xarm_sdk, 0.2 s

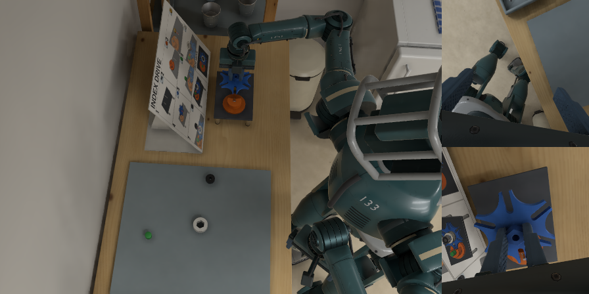R 205 -553 123, 0 0 -100, -92 39 0, 21. L 273 117 289, 0 0 -100, 50 -87 0, 110. Base. Camera 606 316 1460, -18 -42 -89, -94 34 3
right.set_servo_cartesian([204.9, -552.8, 122.5, -179.9, -0.1, -112.9])
right.set_gripper_position(163)
left.set_servo_cartesian([272.9, 116.6, 288.9, 179.9, 0.2, 30.1])
left.set_gripper_position(850)
base.move(0.0, 0.0, 0.0)

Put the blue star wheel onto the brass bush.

right.set_servo_cartesian([205.1, -551.8, 119.5, -179.9, -0.1, -112.9])
right.set_gripper_position(0)
left.set_servo_cartesian([273.0, 116.7, 288.9, 179.9, 0.2, 30.1])
